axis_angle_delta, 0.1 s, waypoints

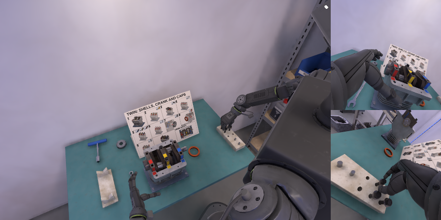R 338 -389 76, 0 0 -100, 40 92 0, 14, tips 12 21 105, 13 58 105, 5 36 62, -8 34 55, -18 32 50. L 416 204 227, 13 -92 -36, -98 -7 -20, 81, tips 12 25 95, 18 -104 95, 3 -104 96, -10 -104 93, -24 -101 75. Base. Camera 138 363 976, 48 -50 -72, -75 -66 -4

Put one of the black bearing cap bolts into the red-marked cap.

right position: 0.0 -0.1 0.0; gripper: 1.0; thumb: 0.0 0.4 0.0; index: 0.0 -0.2 0.0; middle: 0.0 0.0 0.0; ring: 0.0 0.0 0.0; little: 0.0 0.1 -0.1
left position: 0.0 0.0 0.0; rotation: -0.91 -0.42 0.06 0.5; thumb: 0.1 0.1 -0.1; index: 0.0 0.0 0.0; middle: 0.0 -0.1 0.0; little: 0.0 0.0 0.1
base: 0.0 0.1 0.0
